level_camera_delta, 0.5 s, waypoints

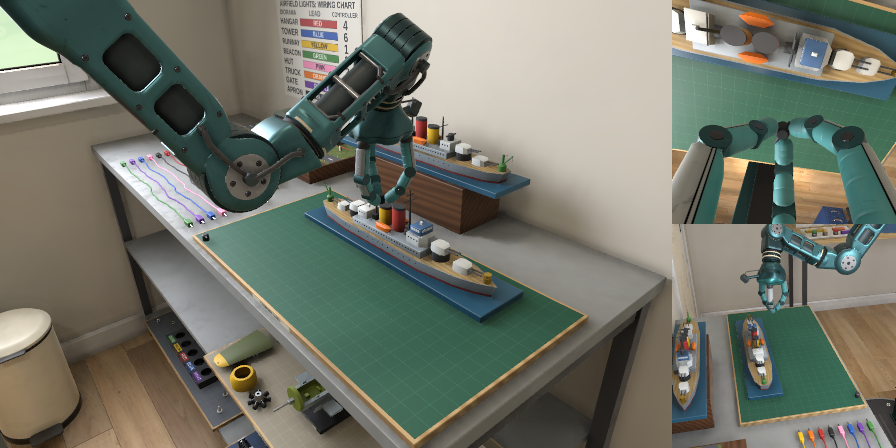R 55 325 734, 0 100 -1, 32 -1 -95, 13, tips 0 -16 153, 13 7 152, -12 7 152. Base. Camera 491, -2 46 89, 100 5 0

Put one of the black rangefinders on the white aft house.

R488515632501460501496t500503499i500498500m500498500 B500500500
